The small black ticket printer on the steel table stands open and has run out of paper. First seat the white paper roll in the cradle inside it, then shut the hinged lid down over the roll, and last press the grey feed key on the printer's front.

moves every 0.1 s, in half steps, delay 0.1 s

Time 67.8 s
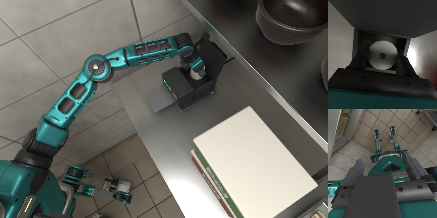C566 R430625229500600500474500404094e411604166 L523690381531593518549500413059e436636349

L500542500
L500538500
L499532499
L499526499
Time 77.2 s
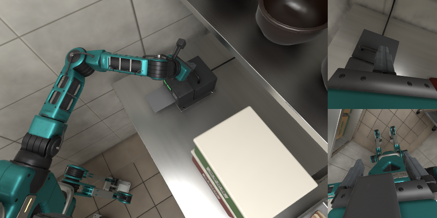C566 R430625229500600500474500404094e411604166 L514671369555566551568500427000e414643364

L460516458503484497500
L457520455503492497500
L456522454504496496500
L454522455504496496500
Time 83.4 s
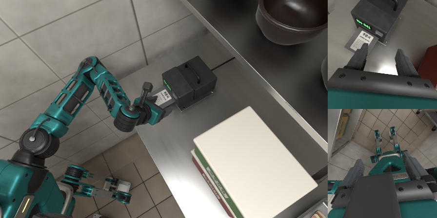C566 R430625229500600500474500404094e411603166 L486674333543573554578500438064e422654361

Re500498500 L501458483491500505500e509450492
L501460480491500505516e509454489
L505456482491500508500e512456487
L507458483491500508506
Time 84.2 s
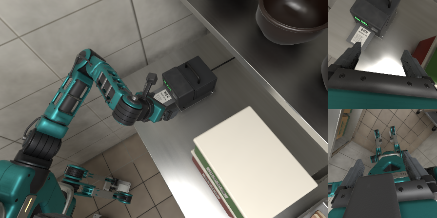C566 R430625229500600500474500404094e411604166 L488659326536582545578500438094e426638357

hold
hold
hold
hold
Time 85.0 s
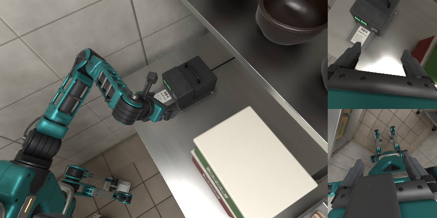C566 R430625229500600500474500404094e411604166 L487658326536582545578500438094e426638357

done
